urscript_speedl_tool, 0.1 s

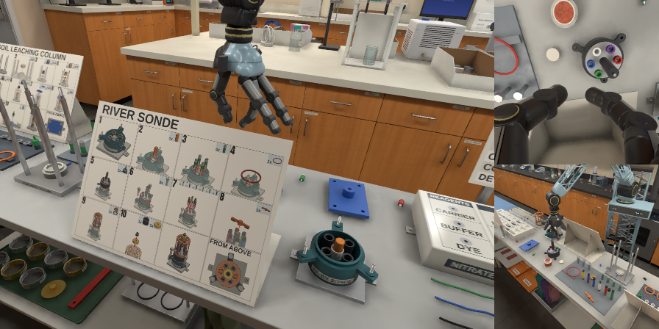R -12 268 676, 0 100 -1, 84 -1 -54, 22, tips 0 -24 176, 30 125 157, 0 21 178, -30 125 157. Base. Camera 480, 3 51 86, 100 -6 0

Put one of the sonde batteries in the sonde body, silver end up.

speedl(in_tool([-0.048, -0.209, 0.021, 0.06, 0.05, 0.15]), a=5)
rq_move(218)
set_thumb([0.000, 0.000, 0.000])
set_index([0.000, 0.000, 0.000])
set_middle([0.000, 0.000, 0.000])
set_ring([0.000, 0.000, 0.000])
set_base([0.000, 0.000, 0.00])
